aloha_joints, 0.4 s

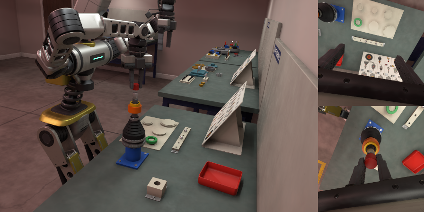R joints 130 35 -106 114 -57 85 -62, 349 -106 341, 0 0 -100, 71 71 0, 25. L joints 123 38 -81 96 -58 115 -113, 369 163 466, 0 0 -100, 0 100 0, 110. Torso joints 411. Base. Camera 745 -1009 632, -29 89 -35, 94 33 7
[2.154, 0.671, -1.407, 1.672, -1.016, 2.013, -1.973, 1.00, 2.267, 0.607, -1.852, 1.991, -1.000, 1.483, -1.079, 0.22, 0.411, 0.000, 0.000, 0.000]

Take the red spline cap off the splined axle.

[2.154, 0.671, -1.407, 1.672, -1.016, 2.012, -1.972, 1.00, 2.285, 0.652, -1.868, 1.994, -0.999, 1.502, -1.027, 0.00, 0.411, 0.000, 0.000, 0.000]
